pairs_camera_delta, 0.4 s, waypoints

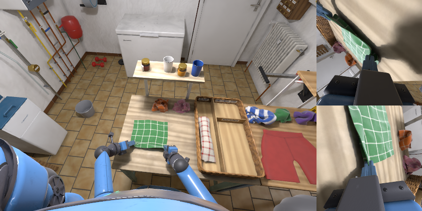R 50 272 888, -28 -12 95, 12 -99 -9, 2. L -170 246 905, 55 -1 83, -77 36 52, 2. Base. Head 6 54. Camera 918, 0 -58 -81

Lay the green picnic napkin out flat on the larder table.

R: position x=-1 y=+18 z=+0 rotation rx=+0.8 ry=+0.0 rz=-0.3 grip=-2 | L: position x=+0 y=+18 z=-2 rotation rx=-0.6 ry=-0.1 rz=-1.3 grip=-2 | base forward=+0 left=+0 turn_left=+0.0
